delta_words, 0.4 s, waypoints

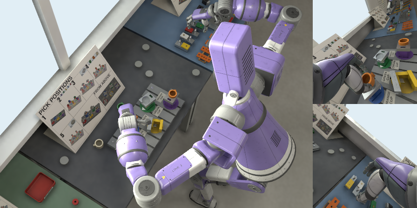R 241 1440 1180, 0 100 0, -93 0 36, 63, tips 15 8 125, 23 86 125, 6 86 126, -10 40 66. L -76 1488 695, 10 99 6, 28 3 -96, 31, tips 17 -22 124, 24 -68 126, 5 -68 125, -10 -43 56. Base. Camera 1623, 2 89 46, 100 -2 0

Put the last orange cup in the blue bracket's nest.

R right 0 close 1t500500500i500500500m500501500r500500500 L down 3 tipaway 0 close 15t504466488i497518495m500516494r500500500
